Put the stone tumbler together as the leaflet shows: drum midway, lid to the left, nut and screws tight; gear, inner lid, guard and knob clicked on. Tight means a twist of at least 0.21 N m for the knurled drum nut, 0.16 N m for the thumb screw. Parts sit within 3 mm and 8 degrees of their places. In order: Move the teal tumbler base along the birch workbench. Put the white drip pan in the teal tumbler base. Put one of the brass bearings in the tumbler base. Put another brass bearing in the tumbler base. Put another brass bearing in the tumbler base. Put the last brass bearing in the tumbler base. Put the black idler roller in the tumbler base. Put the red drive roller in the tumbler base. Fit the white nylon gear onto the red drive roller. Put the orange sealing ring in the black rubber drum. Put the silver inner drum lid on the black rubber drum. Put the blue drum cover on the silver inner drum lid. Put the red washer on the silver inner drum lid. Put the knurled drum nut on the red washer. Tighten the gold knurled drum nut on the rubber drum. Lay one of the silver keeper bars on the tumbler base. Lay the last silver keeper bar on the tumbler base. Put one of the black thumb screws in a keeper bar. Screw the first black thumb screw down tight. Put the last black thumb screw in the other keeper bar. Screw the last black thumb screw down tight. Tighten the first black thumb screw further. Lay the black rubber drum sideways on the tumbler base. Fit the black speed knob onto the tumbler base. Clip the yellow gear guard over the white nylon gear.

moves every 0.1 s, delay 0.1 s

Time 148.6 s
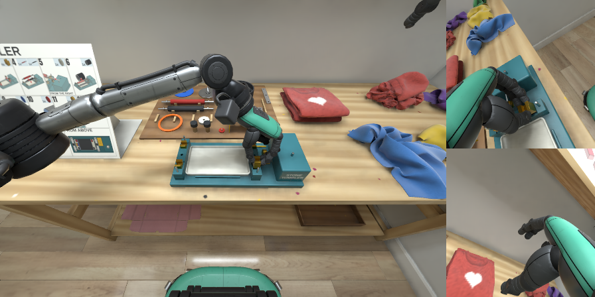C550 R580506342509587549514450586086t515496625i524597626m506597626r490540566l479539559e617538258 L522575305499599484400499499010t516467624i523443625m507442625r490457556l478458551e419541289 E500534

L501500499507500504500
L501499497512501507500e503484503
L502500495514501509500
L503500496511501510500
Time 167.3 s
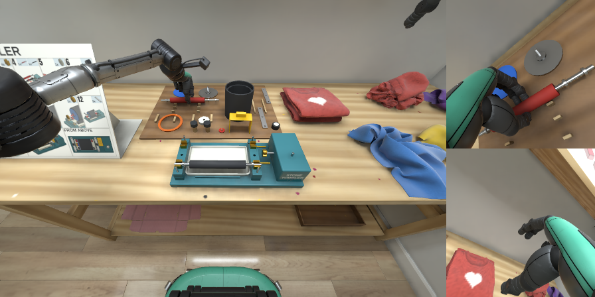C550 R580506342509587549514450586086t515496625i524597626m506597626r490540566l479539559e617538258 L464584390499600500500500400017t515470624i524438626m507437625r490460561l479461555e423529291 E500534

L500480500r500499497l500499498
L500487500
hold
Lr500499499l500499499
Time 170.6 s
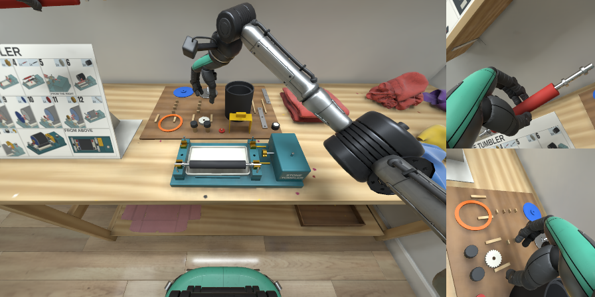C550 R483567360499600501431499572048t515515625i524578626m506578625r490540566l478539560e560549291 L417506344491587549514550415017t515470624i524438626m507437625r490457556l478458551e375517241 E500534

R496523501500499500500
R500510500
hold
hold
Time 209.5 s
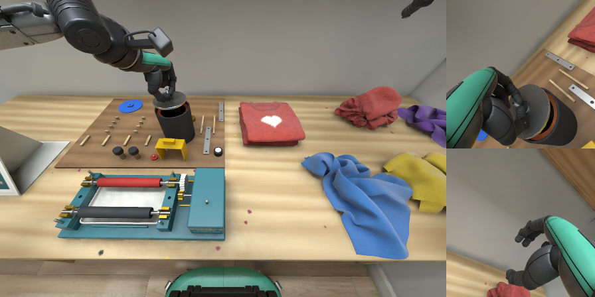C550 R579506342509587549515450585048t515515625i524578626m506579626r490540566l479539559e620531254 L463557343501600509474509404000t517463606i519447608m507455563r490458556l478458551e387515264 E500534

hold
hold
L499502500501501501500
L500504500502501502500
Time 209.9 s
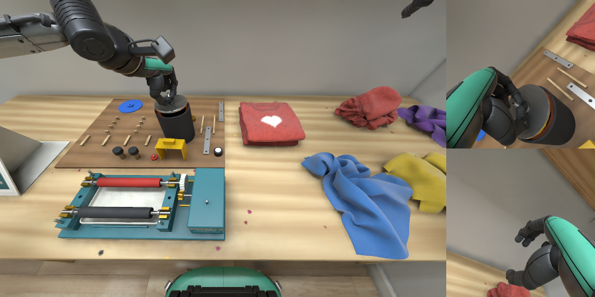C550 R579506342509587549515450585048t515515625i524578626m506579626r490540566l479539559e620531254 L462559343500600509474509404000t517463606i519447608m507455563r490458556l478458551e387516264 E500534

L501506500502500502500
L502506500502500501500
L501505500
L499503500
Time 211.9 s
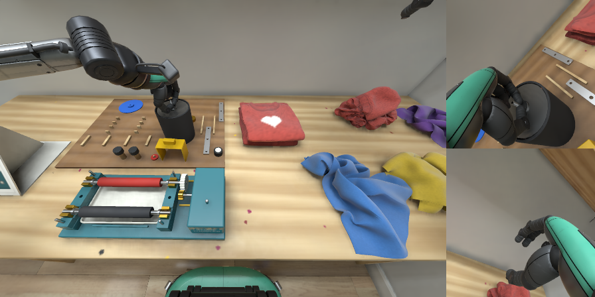C550 R579506343509587549515450585048t515515625i524578626m506579626r490540566l479539559e620531254 L462565344499599513473512404000t518463605i519447607m507455563r490457556l478458551e386518264 E500534

L500511500
hold
L500508500t501495498
L500505500
L500502500
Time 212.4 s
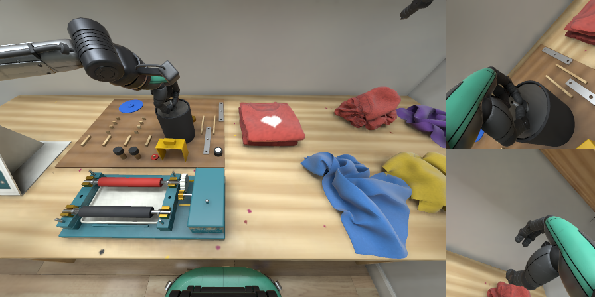C550 R579506343509587549515450585048t515515625i524578626m506579626r490540566l479539559e620532254 L462565344499599513473512404000t518463605i519447607m507455563r490457556l478458551e386517264 E500534

L500498500
L500496500
L500494500
L500494499
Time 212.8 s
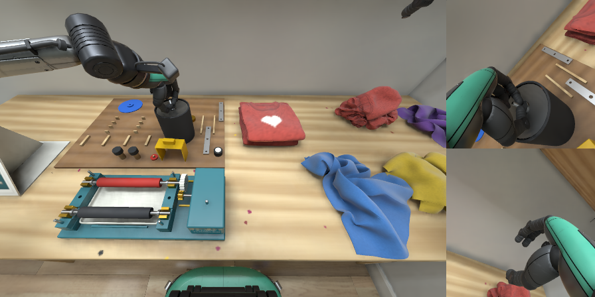C550 R579506342509587549515450585048t515515625i524578626m506579626r490540566l479539559e620531254 L462564343499599512473511404000t518464606i519448608m507455563r490457556l478458551e386517264 E500534

Lt500493497
hold
hold
hold
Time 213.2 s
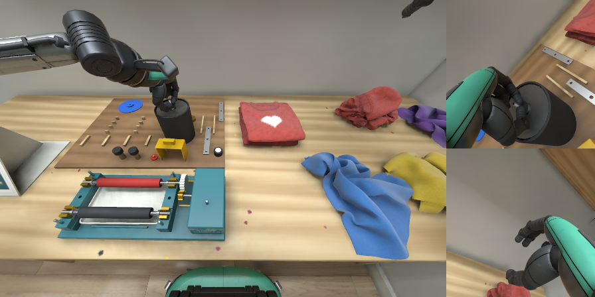C550 R579506342509587549515450585048t515515625i524578626m506579626r490540566l479539559e620531254 L462563343499599512473511404000t517464606i519448608m507455563r490457556l478458551e386517264 E500534

hold
L500500500
L500501500t501497499i501503499
L500501499t500501500i500499500
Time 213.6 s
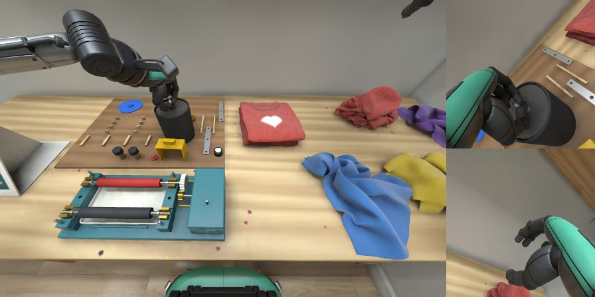C550 R579506342509587549515450585048t515515625i524578626m506579626r490540566l479539559e620531254 L462564343499599512473511404000t517464606i519448608m507455563r490457556l478458551e386517264 E500534

hold
Lt500502500i500498500
Lt500502500i500498500
L500496500t500505501i499496500
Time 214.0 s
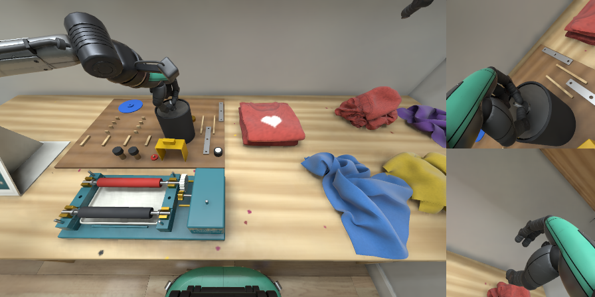C550 R579506342509587549515450585048t515515625i524578626m506579626r490540566l479539559e620531254 L462564343499599512473511404000t517466606i519445608m507455563r490457556l478458551e386517264 E500534

L500491500t500505501i499492500m500501505r500502503l501501504
L499480500t500502500m500502507r500502506l500501503
L495473503500499500500t500499499m500501509r500500505l501502506
L483476511499496500500t500504499i499494499r500500502l500500503
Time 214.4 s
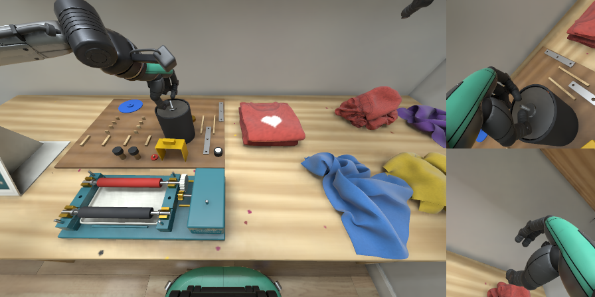C550 R579506342509587549515450585048t515515625i524578626m506579626r490540566l479539559e620531254 L461557344499599512474511404007t517469607i518438608m507457570r490459561l478460555e386515263 E500534

L471486520498492500500t499509500i498490499m500499504r500500502l500500503e499496497
L461495527498490499500l500500502e499499498
L457499530498489499500r500500502e499501499
L454500530498489499500i500499500r500500502e500502501
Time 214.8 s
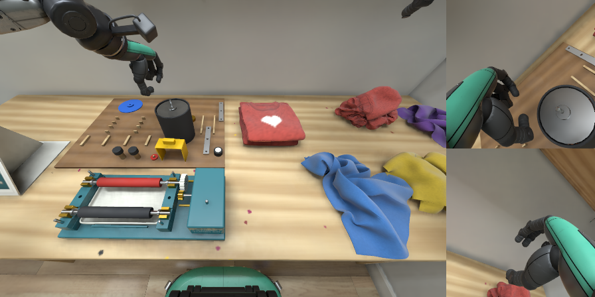C550 R579506342509587549515450585048t515515625i524578626m506579626r490540566l479539559e620531254 L450553352498600509484509402020t516477607i517428608m507456574r490459563l478460558e386514263 E500534

L454499529498489499500l501500501
L454499528498489499500r500500502
L454501528498488499500r500501501
L456505528498489500500l500501501
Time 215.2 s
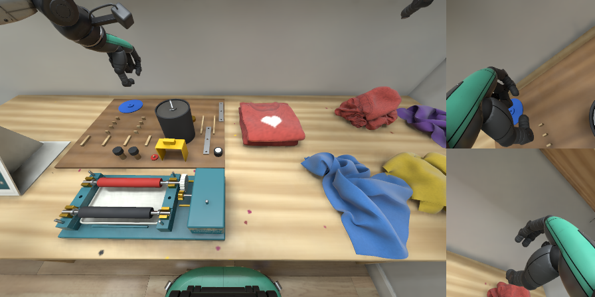C550 R579506343509587549515450585048t515515625i524578626m506579626r490540566l479539559e620531254 L429554366499600505502505400021t516478607i517428608m507456574r490459565l479460559e387516265 E500534

L458510527498489500500r500501501
L463521526498491500500e509504511
L467530525499492499500
L470536525499492500500
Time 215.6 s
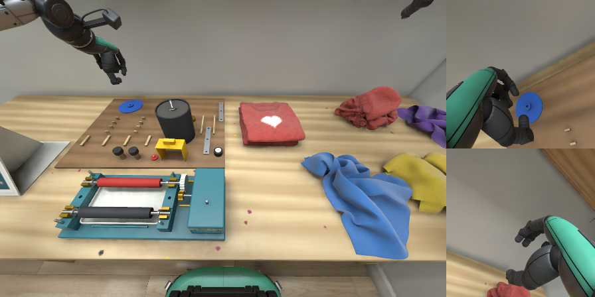C550 R579506342509587549515450585048t515515625i524578626m506579626r490540566l479539559e620531254 L415560375499600502514502401021t516478607i517428608m507456574r490460566l479461560e390517268 E500534

L471538525499492500500
L474537522500493500500
L479535518500495500500
L488527511500497500500
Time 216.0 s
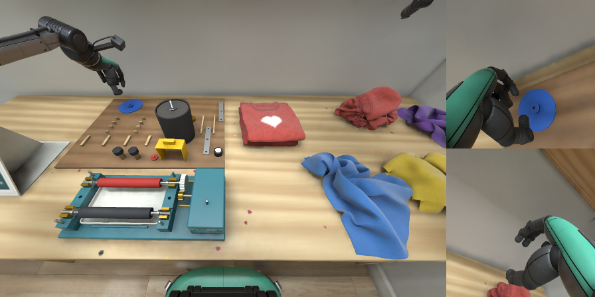C550 R579506343509587549515450585048t515515625i524578626m506579626r490540566l479539559e620531254 L402576385500600499525499403021t516478607i517428608m507456574r490460566l479461560e397525276 E500534

L496519505
L500509501
hold
hold
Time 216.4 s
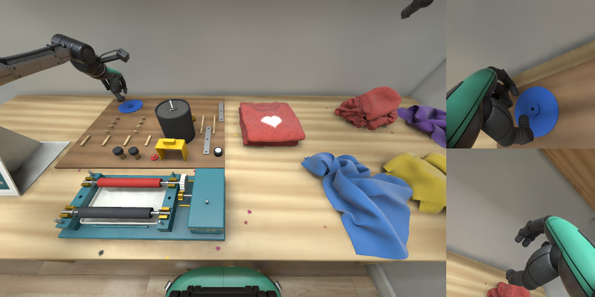C550 R579506343509587549515450585048t515515625i524578626m506579626r490540566l479539559e620531254 L401581386500600500525500403021t516478607i517428608m507456574r490460566l479461560e398527278 E500534

L500505500
L500511500501500500500
L500517500e500502501
L500520500e501504501
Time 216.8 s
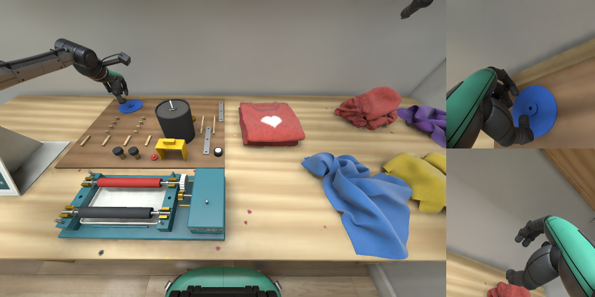C550 R579506343509587549515450585048t515515625i524578626m506579626r490540566l479539559e620531254 L401585386500600500526500403021t516478607i517428608m507456574r490460566l479461560e398528278 E500534

L500519500
L500516500
L500511500
L500506500t501497500i500503500
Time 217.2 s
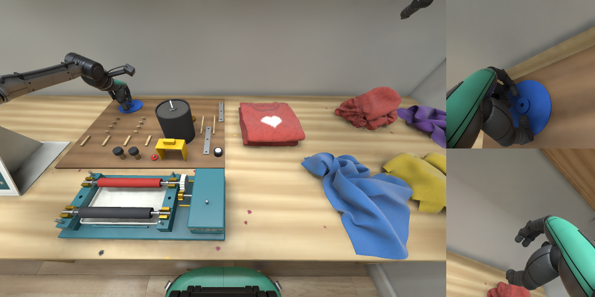C550 R579506343509587549515450585048t515515625i524578626m506579626r490540566l479539559e620531254 L401592386500600500525500403021t516478607i517428608m507456574r490460566l479461560e398530278 E500534

L500503500t501495500i501505500
hold
L501502499i500505501
Lt500498500i500505501
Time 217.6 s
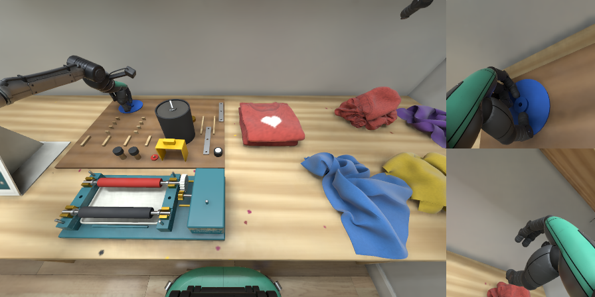C550 R579506343509587549515450585048t515515625i524578626m506579626r490540566l479539559e620531254 L401593386500600501526501403014t517474607i517433608m507456574r490460566l479461560e399531279 E500534

L500502500i499500500
Lt500501500i500501500
Lt500499499i500502499r500500499l500499499
Lt500498499i500504499m500500497r500500497l501500497
Ll501500497
Lt500497499i500504499m500500497r500500497l501500497
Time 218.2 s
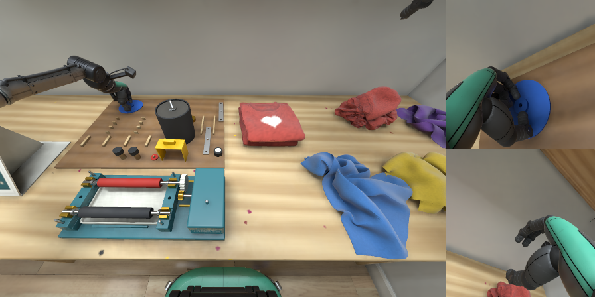C550 R579506343509587549515450585048t515515625i524578626m506579626r490540566l479539559e620531254 L401593386500600501526501403011t517473606i518436607m507456572r490460564l479461558e399531279 E500534

Lm500500497r500500497l500500497
Lm500500497r500500497
hold
Lt500497499i501505499m500500497r500499497l500499498
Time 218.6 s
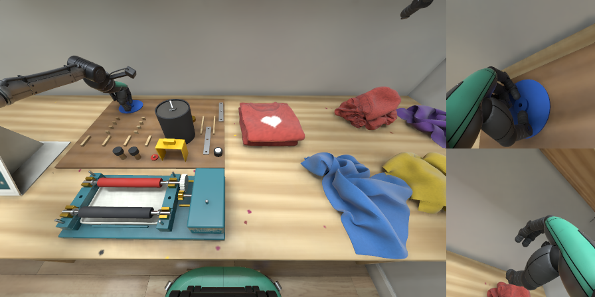C550 R579506343509587549515450585048t515515625i524578626m506579626r490540566l479539559e620531254 L401593386500600501526501403011t517472606i518436607m507456568r491460561l479461555e399531279 E500534

L499500500
L499498500m500500497r499499498l500499498
L500494500
L500489500m500499498r499499498l500499499
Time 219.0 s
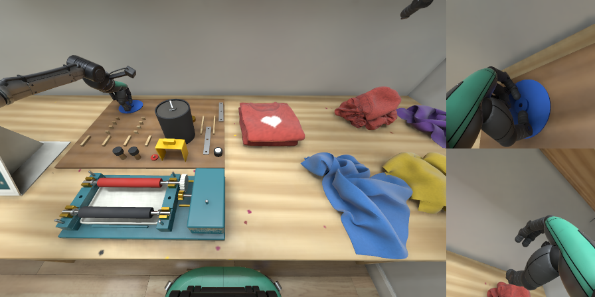C550 R579506343509587549515450585048t515515625i524578626m506579626r490540566l479539559e620531254 L401593386500600500525500403011t517472607i518436608m507456565r490459558l479460553e398531278 E500534

L500481499
L500476499
L500477500t500497498m500500499r500499499l500499499
L500483500
